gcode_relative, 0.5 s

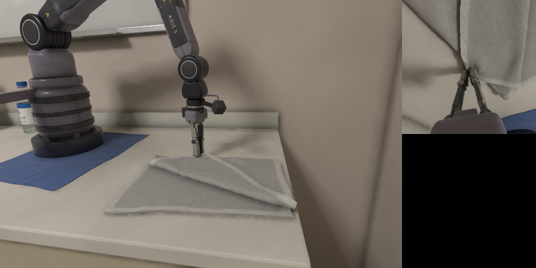R 444 -68 31, 0 0 -100, -40 -92 0, 4. Camera 593 -648 252, -22 93 -29, 97 22 -5

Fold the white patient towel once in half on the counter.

G91 G1 X-29.7 Y-67.2 Z66.5 A0.0 B0.0 C0.0 S0.0
